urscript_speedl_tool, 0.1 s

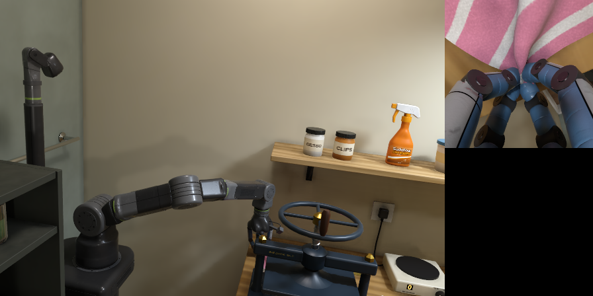R 212 746 1324, 4 100 1, -100 4 -3, 0, tips 0 -7 147, 13 0 147, 1 8 149, -6 1 150. Camera 1579, 2 25 97, 100 -9 0

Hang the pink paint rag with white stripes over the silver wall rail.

speedl(in_tool([-0.052, 0.030, -0.179, 0.62, -0.05, -0.31]), a=5)
rq_move(255)
set_thumb([0.000, 0.000, 0.000])
set_index([0.000, 0.000, 0.000])
set_middle([0.000, 0.000, 0.000])
set_ring([0.000, 0.000, 0.000])
